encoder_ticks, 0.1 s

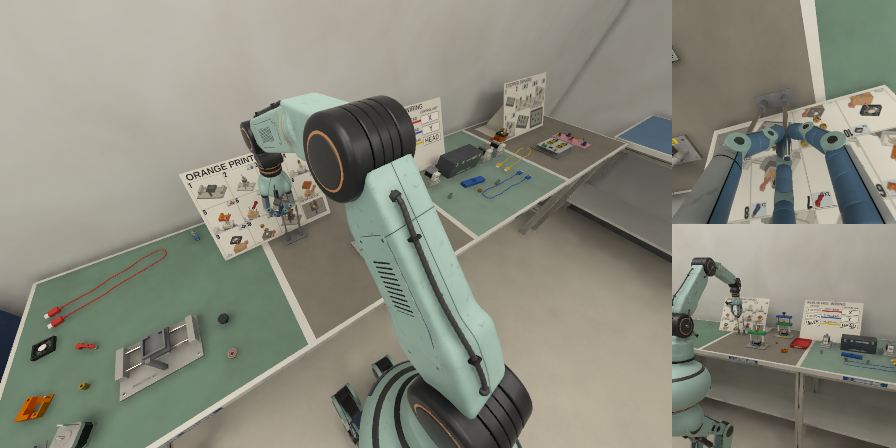R joints -6 31 75 -1 65 -39, 566 56 151, 1 -1 -100, 70 71 0, 2, tips 0 -7 147, 10 7 147, -7 4 146. Torso joints 255. Base. Head -31 48. Camera 41 169 652, 57 -34 -74, -52 -86 0
1982,2398,2904,2032,2785,1604,2,0,-7,147,10,7,147,-7,4,146,255,0,0,2048,1695,2594

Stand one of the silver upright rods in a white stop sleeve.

1982,2371,2853,2030,2865,1600,0,0,3,141,-4,-3,138,6,-3,139,255,0,0,2048,1695,2594
